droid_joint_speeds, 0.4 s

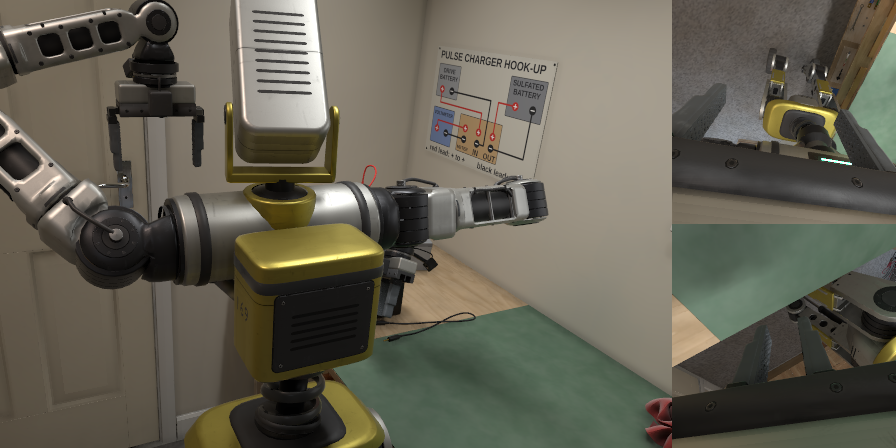R joints 75 88 -102 111 -69 77 -70, 250 -347 140, -34 40 -85, -93 2 37, 28. L joints 141 41 -83 117 144 -105 86, 230 131 517, 0 0 -100, 0 -100 0, 110. Torso joints 479. Base. Camera -652 283 754, 82 -45 -35, -45 -89 7

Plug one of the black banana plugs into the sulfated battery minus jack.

[-0.31, -0.27, -0.11, -0.98, 0.81, -0.03, -1.21, 0.74, 0.00, 0.00, 0.00, 0.00, 0.00, 0.00, 0.00, 0.00, 0.000, 0.000, 0.000, 0.000]
